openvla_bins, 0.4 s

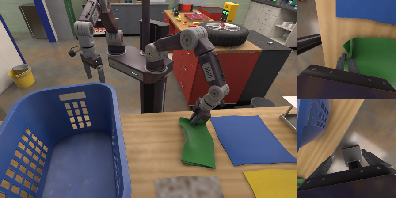R -285 -103 856, -1 78 63, -76 -41 50, 110. L 242 125 875, -23 61 75, -8 76 -64, 14. Camera 1570, 1 -78 -63

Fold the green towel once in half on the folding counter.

128 128 128 128 128 128 255 128 128 129 102 128 130 31
